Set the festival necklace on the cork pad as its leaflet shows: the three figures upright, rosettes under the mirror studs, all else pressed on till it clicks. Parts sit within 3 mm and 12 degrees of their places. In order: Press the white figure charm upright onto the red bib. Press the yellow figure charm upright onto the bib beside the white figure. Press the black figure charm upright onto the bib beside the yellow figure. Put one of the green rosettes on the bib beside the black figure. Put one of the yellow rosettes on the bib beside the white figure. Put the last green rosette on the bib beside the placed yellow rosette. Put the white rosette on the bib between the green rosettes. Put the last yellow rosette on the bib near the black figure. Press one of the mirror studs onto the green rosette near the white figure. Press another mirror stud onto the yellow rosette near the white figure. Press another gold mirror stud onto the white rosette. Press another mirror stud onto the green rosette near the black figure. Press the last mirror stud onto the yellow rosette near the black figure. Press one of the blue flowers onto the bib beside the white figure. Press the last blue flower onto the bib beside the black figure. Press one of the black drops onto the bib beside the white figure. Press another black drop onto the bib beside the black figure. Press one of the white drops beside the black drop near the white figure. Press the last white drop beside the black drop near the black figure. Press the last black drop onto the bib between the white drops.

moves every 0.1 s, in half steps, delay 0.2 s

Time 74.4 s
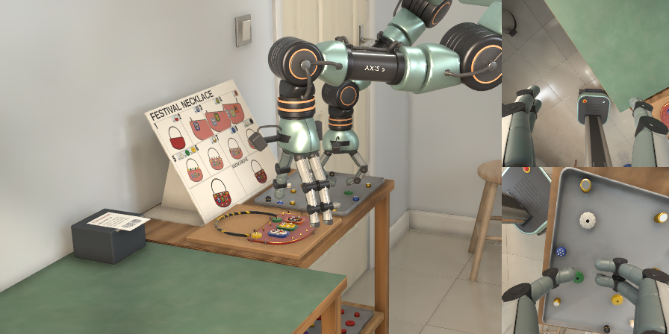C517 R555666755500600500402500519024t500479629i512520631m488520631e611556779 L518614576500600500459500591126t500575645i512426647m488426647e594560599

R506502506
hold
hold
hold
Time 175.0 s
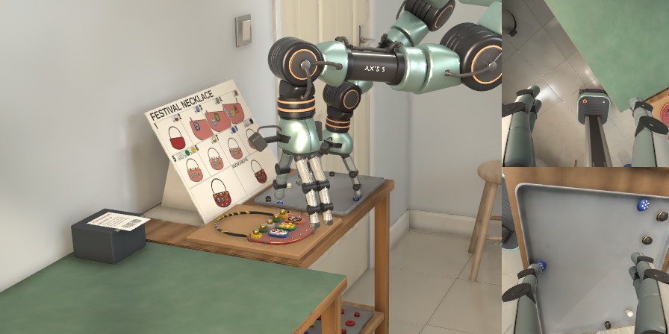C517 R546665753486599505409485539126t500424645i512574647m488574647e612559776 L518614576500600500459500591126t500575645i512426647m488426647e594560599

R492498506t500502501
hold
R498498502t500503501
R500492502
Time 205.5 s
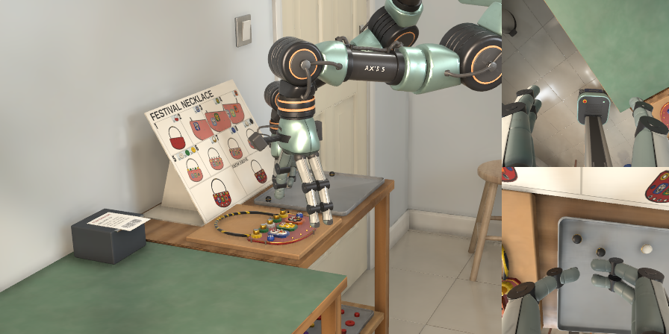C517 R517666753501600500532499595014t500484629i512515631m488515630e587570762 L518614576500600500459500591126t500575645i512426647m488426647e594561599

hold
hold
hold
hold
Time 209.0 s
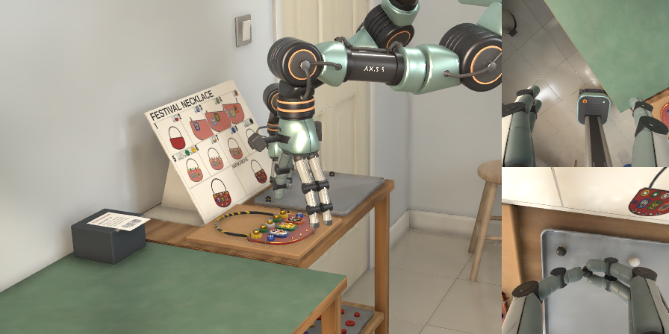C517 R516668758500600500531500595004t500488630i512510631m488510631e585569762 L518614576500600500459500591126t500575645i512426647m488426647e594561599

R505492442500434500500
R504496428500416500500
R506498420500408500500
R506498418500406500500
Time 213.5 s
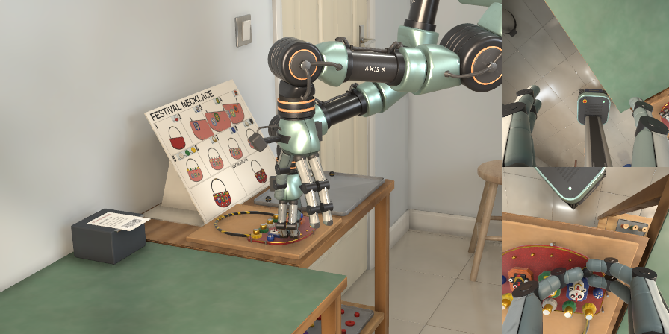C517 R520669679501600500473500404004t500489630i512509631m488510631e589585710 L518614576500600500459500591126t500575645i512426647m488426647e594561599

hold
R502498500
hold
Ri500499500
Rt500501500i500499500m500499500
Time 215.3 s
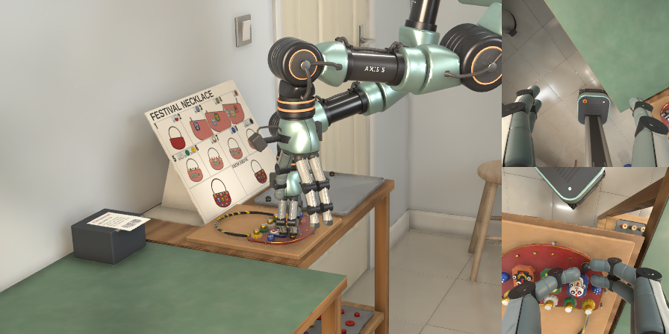C517 R519667678500600498473498404012t500485630i512514631m488514631e589585710 L518614576500600500459500591126t500575645i512426647m488426647e594561599

R502508498
hold
hold
R502490500t500492501i500508500m500508500
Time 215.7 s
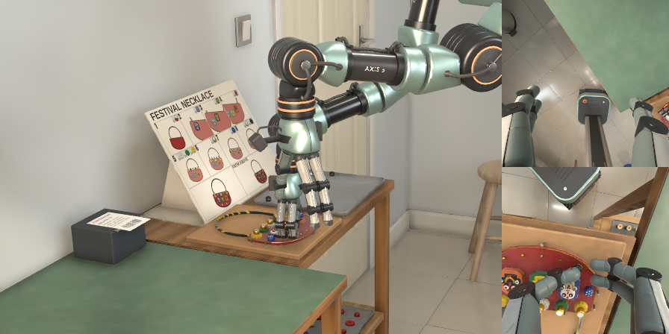C517 R519668676500600497473497404012t500485629i512514631m488514631e588585709 L518614576500600500459500591126t500575645i512426647m488426647e594561599

R502478500t500481501i500517500m500516500
R502468500t500477505i500524509m500524509
R504466504t500479512i500525515m500525515
R507468516t500475514i500526513m500526513
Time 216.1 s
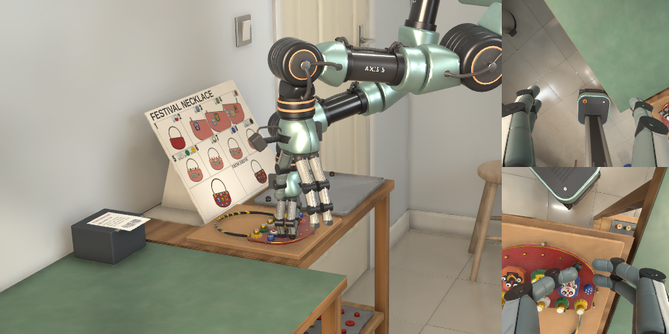C517 R519665676500600497473497404033t500474630i512523631m488523631e589585709 L518614576500600500459500591126t500575645i512426647m488426647e594561599

R512476533498500500500t500475510i500528507m500528507
R519486563t500471505i500528502m500528502
R525494591498500502500t500481502i500522500m500522500
R532500612496498502500m500512500
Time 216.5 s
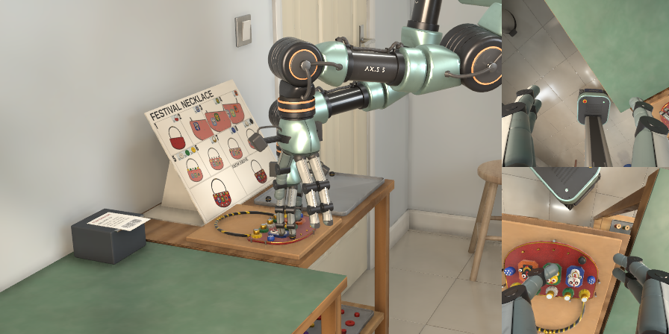C517 R520660679499600496473496404088t500447644i512552646m488552646e592585712 L518614575500600500459500591126t500575645i512426647m488426647e594561599

R535500618t500494499i500504500
R537498624496500500500
R537498624496500500500
R537498624496500500500
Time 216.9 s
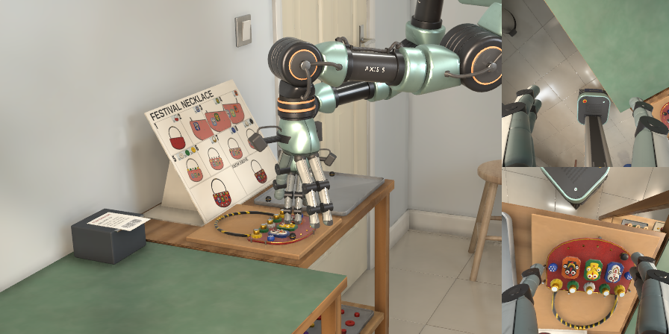C517 R525660700498600494474494404126t500428646i512574646m488574646e598584734 L518614576500600500459500591126t500575645i512426647m488426647e594561599

R535498620496498502500
R537498624496498502500
R537500626496498500500
R537498622496500500500
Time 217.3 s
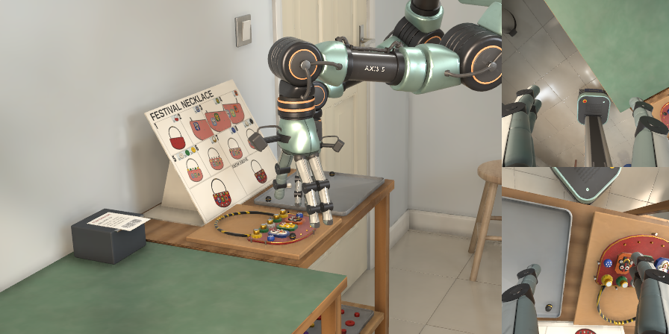C517 R533659729497600491474491404126t500424645i512574647m488574647e603569767 L518614576500600500459500591126t500575645i512426647m488426647e594561599

R537498620496500502500
R537498622496500502500
R537498620496500500500
R534500616496498500500
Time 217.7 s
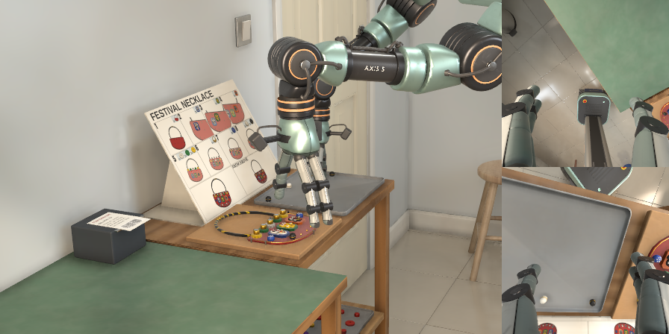C517 R540660751497599488475488404126t500424645i512574647m488574647e602554781 L518614576500600500459500591126t500575645i512426647m488426647e594560599

R529504599
R522504573498500502500
R517504547
R509502522
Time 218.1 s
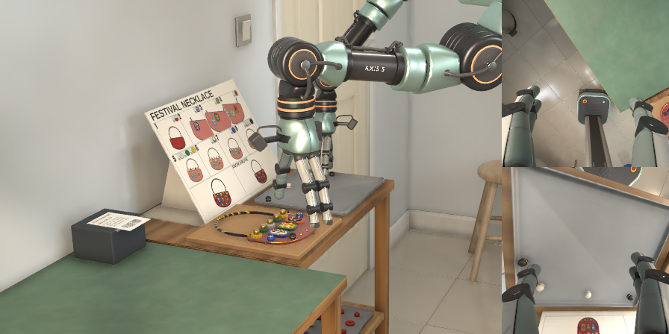C517 R546660775497599485476485404126t500424645i512574647m488574647e599541789 L518614576500600500459500591126t500575645i512426647m488426647e594560599

R506500506
hold
hold
hold
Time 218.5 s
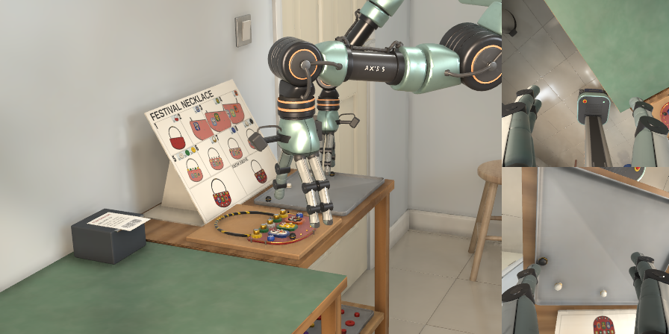C517 R548661781496599485476484404126t500424645i512574647m488574647e599540789 L518614576500600500459500591126t500575645i512426647m488426647e594560599

hold
hold
R502498496
hold
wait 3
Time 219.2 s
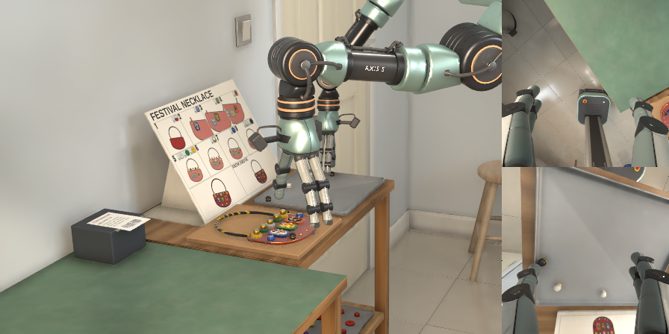C517 R548661781496599485476485404126t500424645i512574647m488574647e599540789 L518614576500600500459500591126t500575645i512426647m488426647e594560599

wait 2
R504506502
R504514502
R504516500
R504512500
R502504498500500500500
hold
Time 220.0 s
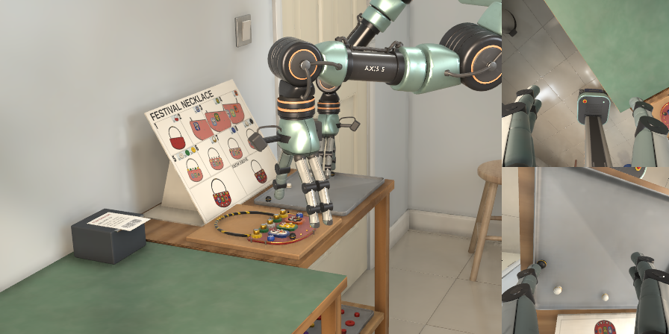C517 R548664781496599485476484404126t500424645i512574647m488574647e600544787 L518614576500600500459500591126t500575645i512426647m488426647e594560599

R500498496t500501501
R498498494
R495498488
R493500486t500502501
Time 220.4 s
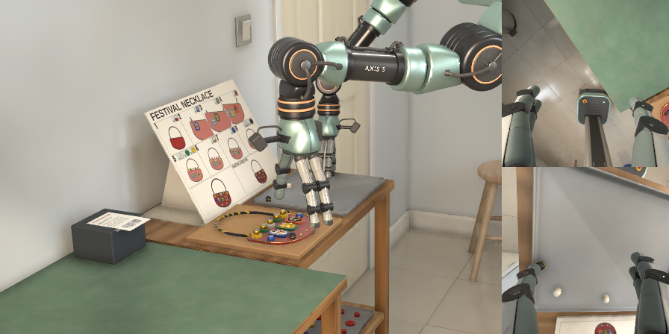C517 R548664781496599485476485404126t500424645i512574647m488574647e600545787 L518614576500600500459500591126t500575645i512426647m488426647e594560599

R493500486
R495498490t500503501
hold
R502498496t500503501
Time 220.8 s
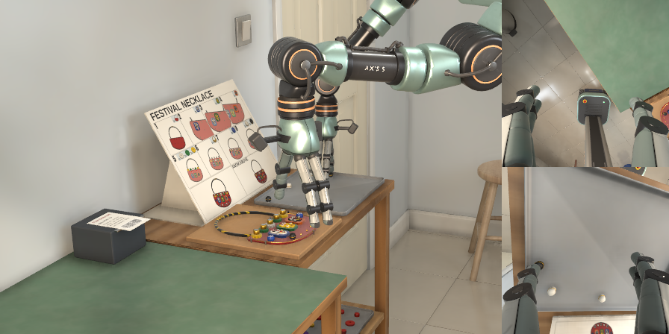C517 R546664779497599485475485404126t500423645i512574647m488574647e600546786 L518614576500600500459500591126t500575645i512426647m488426647e594560599

R502494498
R502488498
hold
Rt500499500
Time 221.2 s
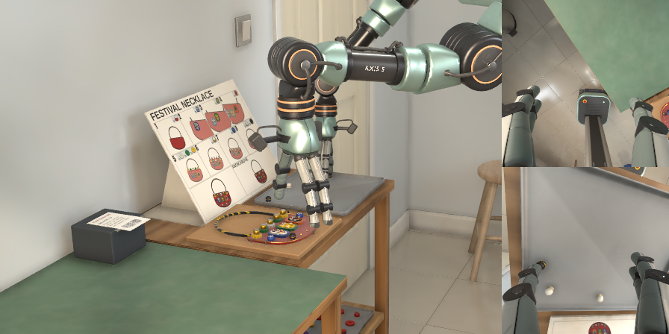C517 R546664778496599485476485404126t500425646i512574647m488574647e600546786 L518614576500600500459500591126t500575645i512426647m488426647e594560599

hold
hold
R504496506502490500500t500508500i500491500m500492500
R505498514504478500500t500512500i500488500m500488500
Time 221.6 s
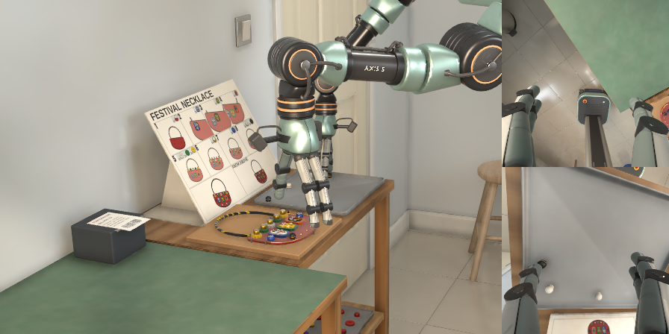C517 R546663778496599485476484404126t500425646i512574647m488574647e600544787 L518614576500600500459500591126t500575645i512426647m488426647e594560599

R507500526506460500500t500510499i500489499m500489499
R510500536508442500500t500508499i500490499m500490499
R512500543512428501500t500506500i500489500m500489500
R513502547514422503500t500506500i500488500m500488500
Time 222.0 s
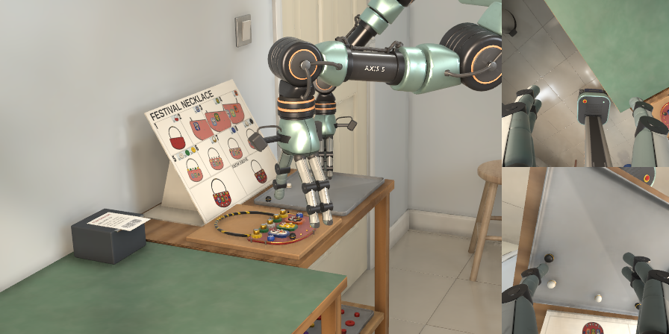C517 R547663782499599487495487401108t500436646i512562647m488562647e599545787 L518614576500600500459500591126t500575645i512426647m488426647e594561599

R512508545512426503500t500506500i500487500m500488500
R512514541510432503500t500507500i500488497m500488497
R510516532508450506500t500508499i500488491m500488491
R509514520506468504500t500508500i500487485m500487486
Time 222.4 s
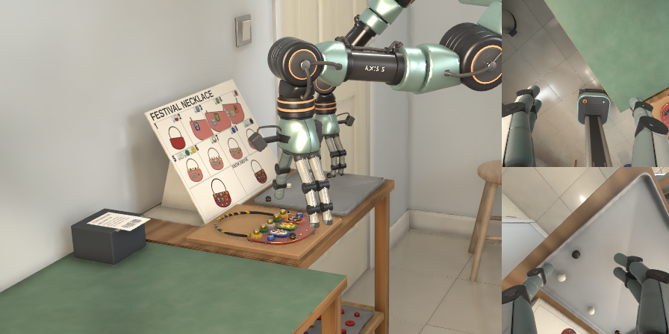C517 R549665792502600496546496412087t500444646i512548646m488548646e599545786 L518614576500600500459500591126t500575645i512426647m488426647e594560599

R505506510504484502500t500509498i500488487m500488487
R502502502t500509494i500489492m500489492
Rt500510491i500490498m500489497
Rt500510488i500489499m500490499
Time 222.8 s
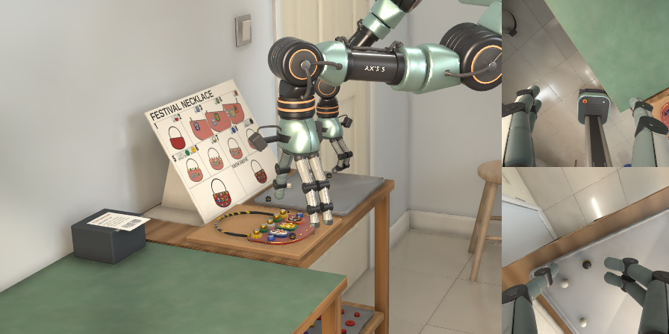C517 R550668796501600500564500423060t500454645i512531632m488531632e600548785 L518614576500600500459500591126t500575645i512426647m488426647e594561599

Rt500512489i500488500m500488500
Rt500510493i500495500m500495500
Rt500508497i500495500m500495500
Rt500506499m500497500
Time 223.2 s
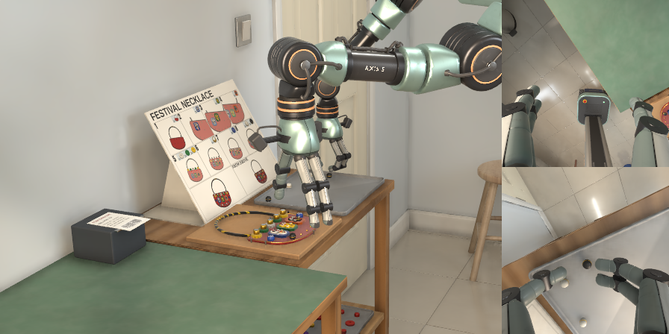C517 R550668796501600500564500423034t500468631i512519631m488519631e600548785 L518614576500600500459500591126t500575645i512426647m488426647e594560599

Rt500506500
Rt500507500
Rt500506500
Rt500506500
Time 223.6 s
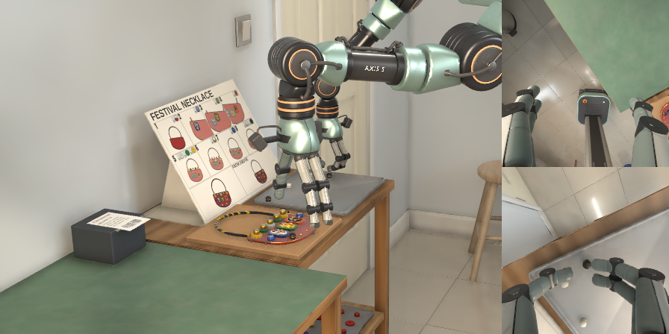C517 R550668796501600500564500423022t500476630i512516631m488516631e600548785 L518614576500600500459500591126t500575645i512426647m488426647e594560599

Rt500501499m500499499
R502502500t500503500m500500499
R502514500t500501499i500498499m500498499
R502522500t500502500i500499500m500501500
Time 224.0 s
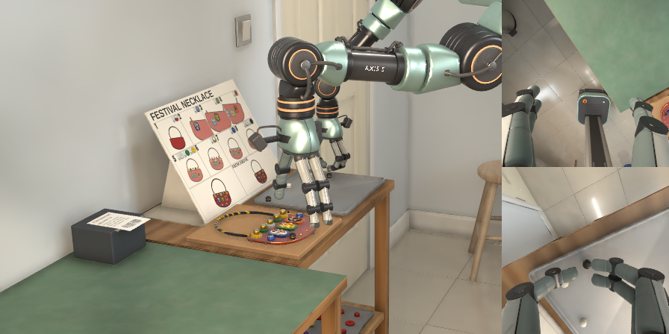C517 R550668796501600500564500423017t500481630i512515631m488515631e600548785 L518614576500600500459500591126t500575645i512426647m488426647e594560599

R502522498i500501500m500500501
R502516498i500501500
R504510498
R502504500
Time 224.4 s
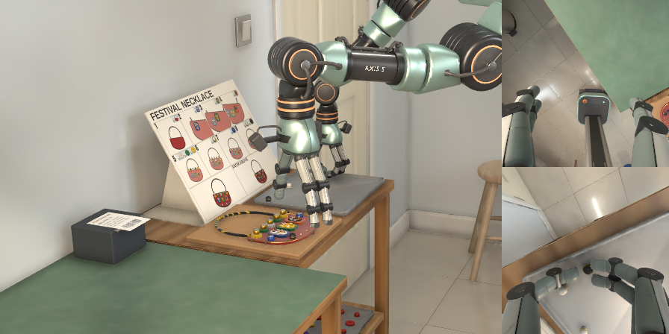C517 R550672796501600500564500423015t500483629i512515630m488515631e600553781 L518614576500600500459500591126t500575645i512426647m488426647e594560599

hold
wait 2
Rt500505500i500495500m500494499
hold
Rt500505500
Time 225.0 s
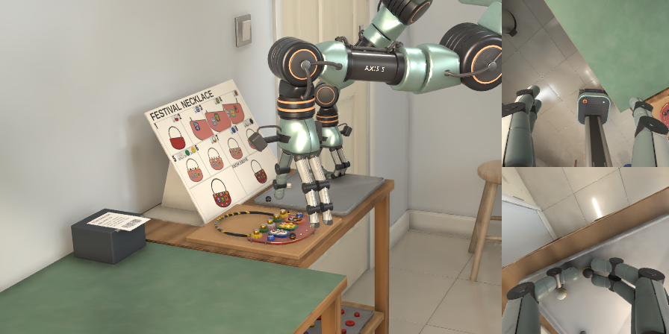C517 R550674796501600500564500423015t500483630i512515630m488515631e599555780 L518614576500600500459500591126t500575645i512426647m488426647e594560599

Rt500504500i500495500m500495500
Rt500498500i500500501m500495500
Ri500501500
R502496498t500501499i500499499m500500499
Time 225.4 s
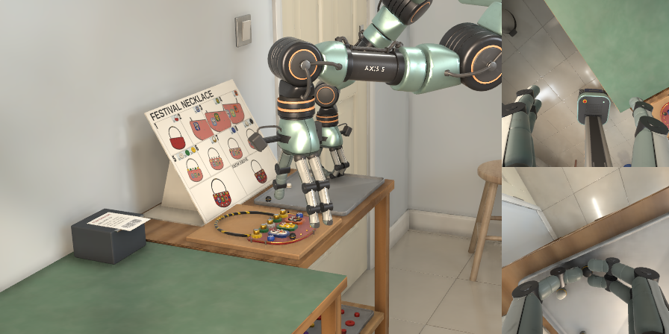C517 R550674796501600500564500423005t500488630i512511631m488510630e599555780 L518614576500600500459500591126t500575645i512426647m488426647e594560599

R502492498t500504499i500497499m500500499
R502484500i500497499
R504476502
R502476500t500502499
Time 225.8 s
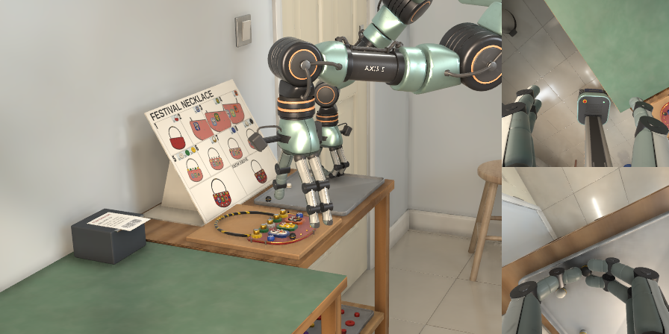C517 R550673796501600500564500423005t500487630i512511631m488508630e600555780 L518614576500600500459500591126t500575645i512426647m488426647e594560599

Rm500498499
hold
hold
R502486500
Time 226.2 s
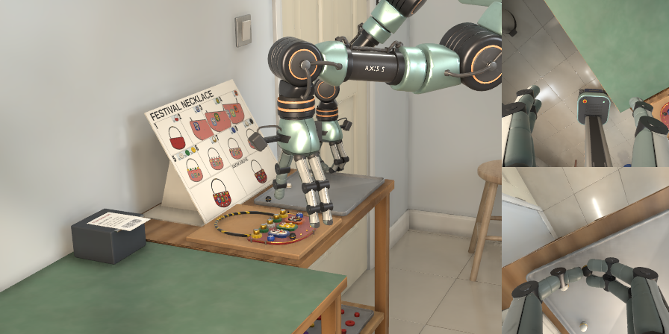C517 R550670796501600500564500423004t500488630i512511631m488508630e600551783 L518614576500600500459500591126t500575645i512426647m488426647e594560599

R502476496
R501470484500502500500
R496472466500506500500
R491480436500514500500
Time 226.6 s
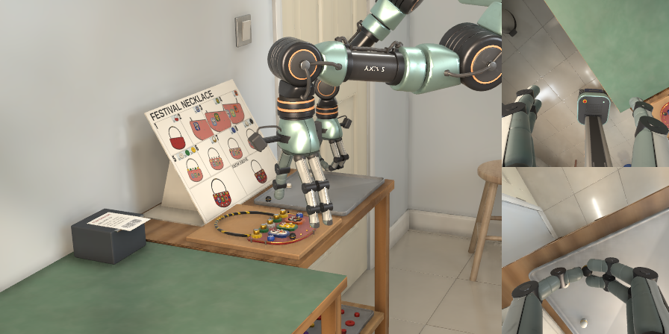C517 R549668796501600500564500423004t500488630i512511631m488508630e600548785 L518614576500600500459500591126t500575645i512426647m488426647e594560599

R485492411498520500500
R482498389498524500500
R479498381500526500500
R477498373500528500500
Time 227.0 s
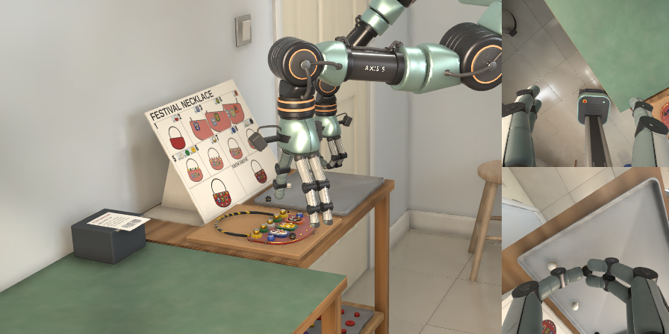C517 R547664784501600500557500418004t500488630i512511631m488508630e600546786 L518614576500600500459500591126t500575645i512426647m488426647e594560599

R477496375500528500500
R479498375500528500500
R477498373500528502500
R477498373500528500500
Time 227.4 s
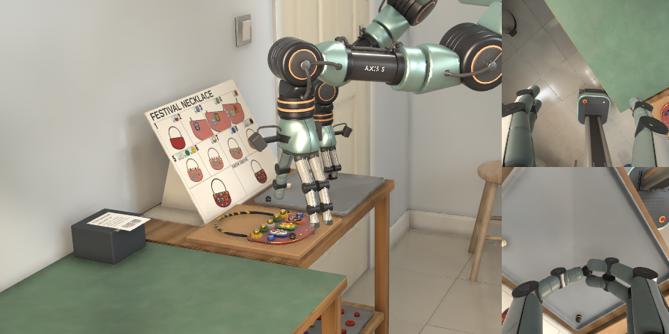C517 R542664759501600500540500408004t500488630i512510631m488507630e603557778 L518614576500600500459500591126t500575645i512426647m488426647e594561599

R479496375500528500500
R479498373500528500500
R479498377500528500500
R480500385500526500500i500497498m500499500
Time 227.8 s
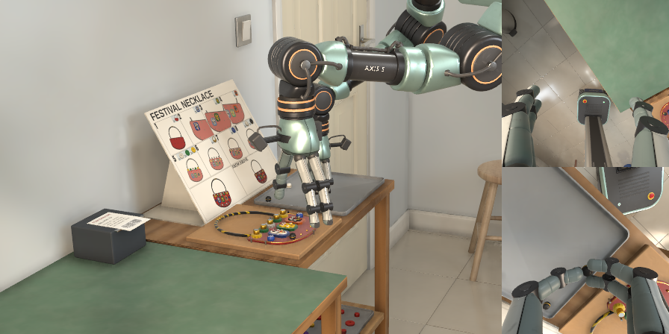C517 R537664733500600500521500402003t500488630i512510631m488507630e605573760 L518614576500600500459500591126t500575645i512426647m488426647e594561599

R482500399500522500500
R488500429500516500500
R494502456500510502500
R499504480
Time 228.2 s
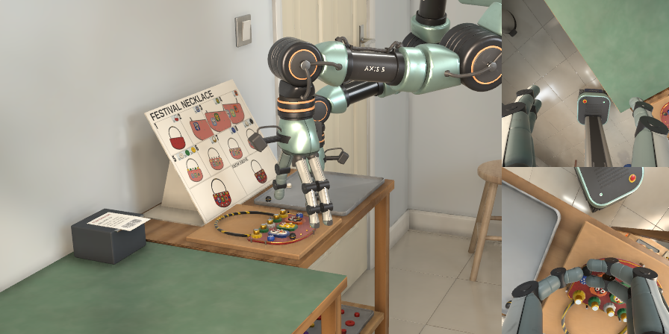C517 R533664709501600500502500400003t500488630i512510631m488507630e603583739 L518614576500600500459500591126t500575645i512426647m488426647e594561599

R501506490500502500500
R502508496
R502510498
R502510500
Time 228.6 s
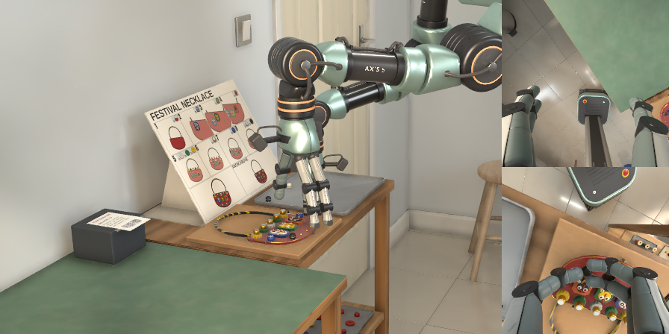C517 R532665703500600500497500400003t500488630i512510631m488507630e602585732 L518614576500600500459500591126t500575645i512426647m488426647e594561599

R502508500
hold
R502500500
hold
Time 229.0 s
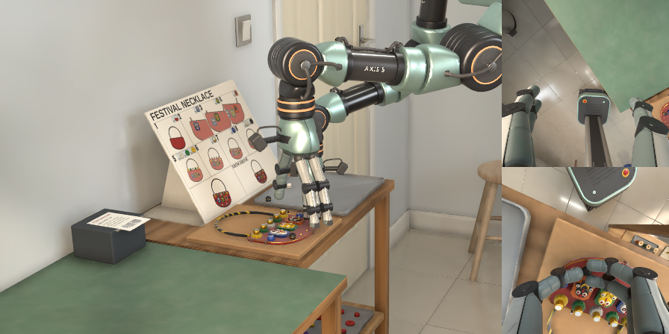C517 R531668702500600500497500400003t500488630i512510631m488507630e602585731 L518614576500600500459500591126t500575645i512426647m488426647e594561599

hold
hold
hold
R500500500
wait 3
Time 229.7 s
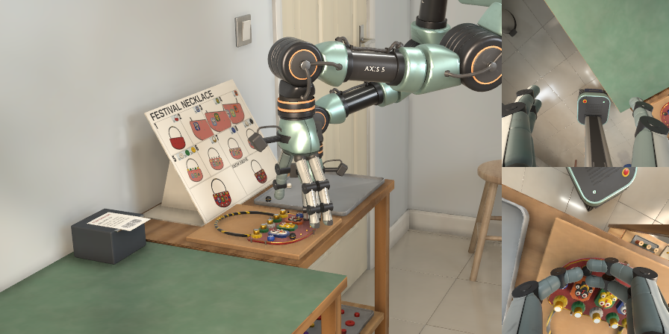C517 R531668702500600500497500400003t500488630i512510631m488507630e602585731 L518614576500600500459500591126t500575645i512426647m488426647e594561599

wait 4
R502500500
R502504500
R502508500
hold
hold
hold
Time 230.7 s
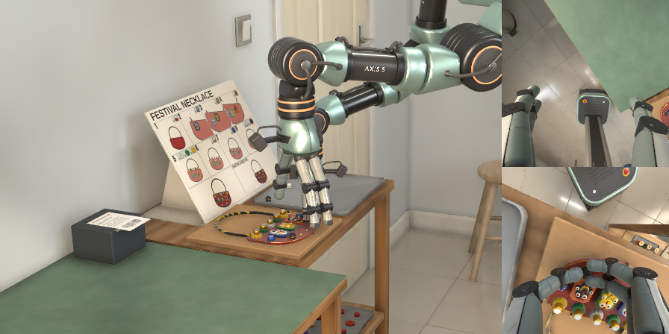C517 R531669702500600500497500400003t500488630i512510630m488507630e601585731 L518614576500600500459500591126t500575645i512426647m488426647e594561599

Rt500501499i500499499
Rt500500501i500499500m500499500
Rt500498500i500502500m500502500
Rt500497500i500503500m500503500
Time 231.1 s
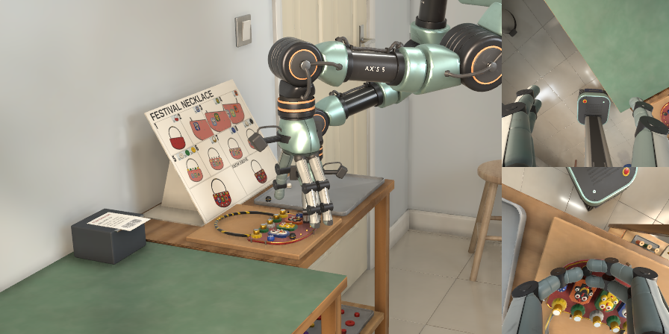C517 R531670702500600500497500400003t500488630i512510630m488507630e601585730 L518614576500600500459500591126t500575645i512426647m488426647e594561599

Rt500496500i500504500m500504500
Rt500498500
Rm500502500
Rm500503500
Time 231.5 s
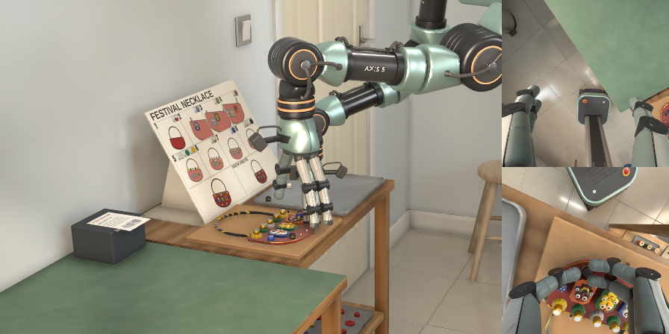C517 R531670703500600500497500400009t500485630i512513630m488510630e601585730 L518614576500600500459500591126t500575645i512426647m488426647e594561599

R502490498m500503500
R502478498
R504476492498500500500
R503486480494500500500
R505498476492500500500
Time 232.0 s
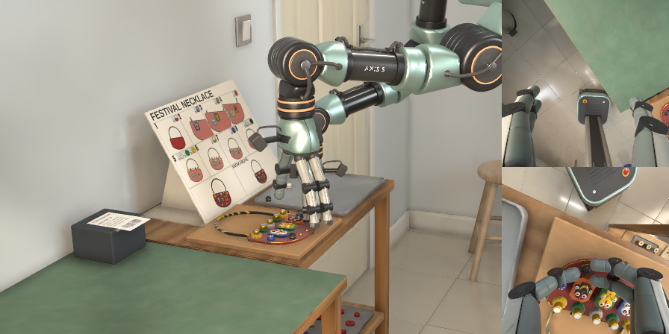C517 R531668702500600500497500400012t500485630i512514631m488513630e602585731 L518614576500600500459500591126t500575645i512426647m488426647e594561599

R503508486
R502510496
R500504500
hold
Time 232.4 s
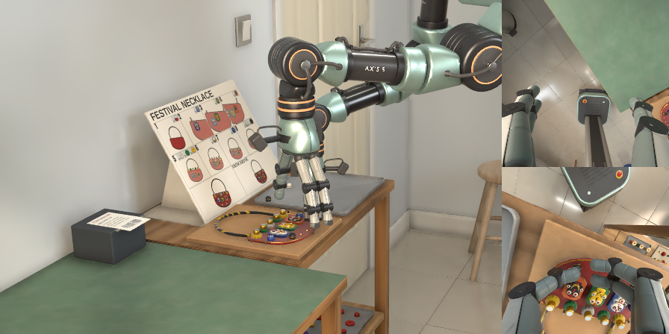C517 R532667699500600496497496400012t500485630i512514631m488514630e602585730 L518614576500600500459500591126t500575645i512426647m488426647e594561599

hold
hold
R502490500t500498500i500501500m500501500
R500480502t500498501
R499480516t500499500
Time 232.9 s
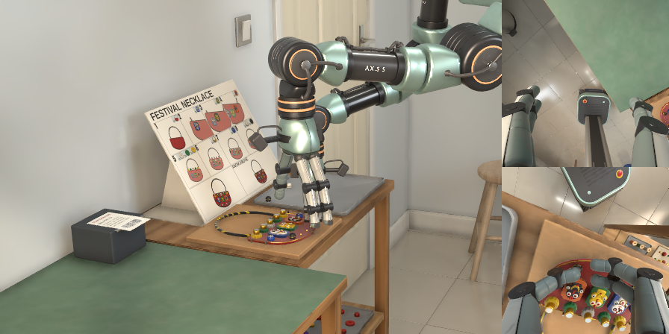C517 R532668699500600496497496400012t500485629i512514631m488514630e602585730 L518614576500600500459500591126t500575645i512426647m488426647e594561599

R498486534m500501500
R497492560
R493496587502500500500
R488498607
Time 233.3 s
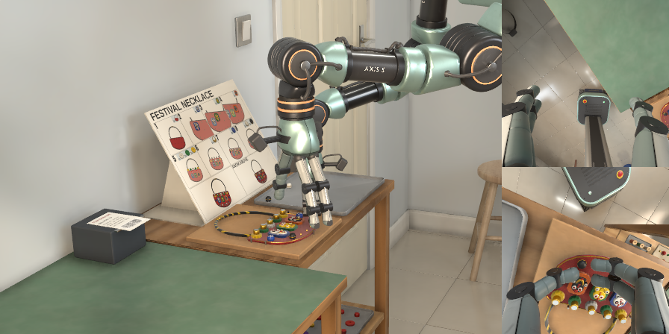C517 R531665702500600496497496400014t500483630i512515631m488515630e602585734 L518614576500600500459500591126t500575645i512426647m488426647e594561599

R486498619
R487498621
R489498621502500500500
R486498619
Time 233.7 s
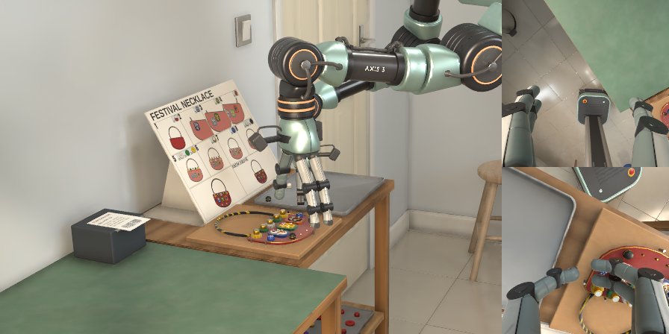C517 R529664722500600497497497400014t500484629i512515631m488515630e599579750 L518614576500600500459500591126t500575645i512426647m488426647e594561599

R488498619
R487496621502500502500
R488498617
R488506611502500500500
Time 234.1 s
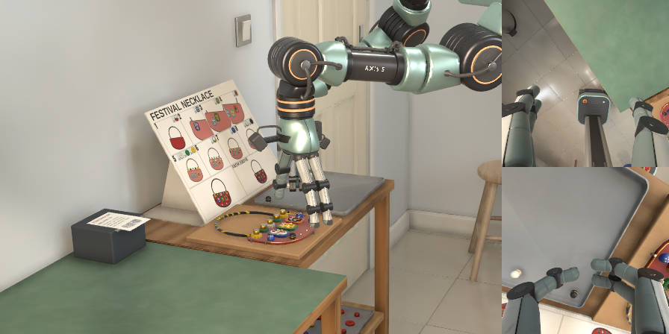C517 R525664748501600498497498400014t500484629i512515631m488515630e594569766 L518614576500600500459500591126t500575645i512426647m488426647e594561599

R491514597502500500500
R494516572
R497516546
R499510520
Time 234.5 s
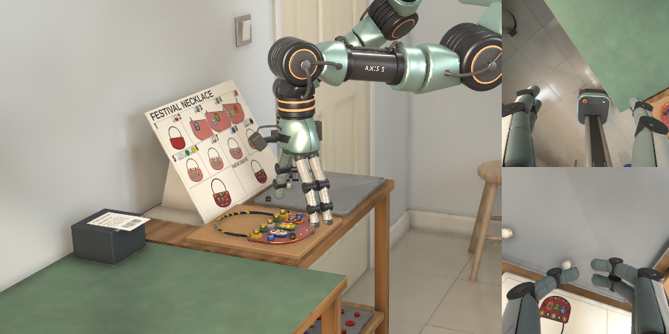C517 R523666771501600499497499400014t500484629i512515631m488515630e588563771 L518614576500600500459500591126t500575645i512426647m488426647e594561599

R502502504
hold
R504496500502500500500
hold
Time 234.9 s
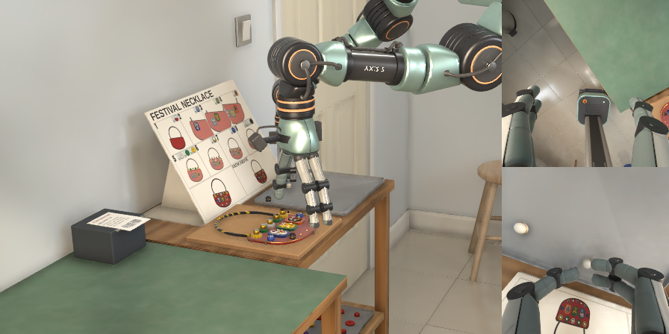C517 R522669777500600499497499400014t500484629i512515631m488515630e586563770 L518614576500600500459500591126t500575645i512426647m488426647e594561599

hold
hold
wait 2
R504506500
R504514500
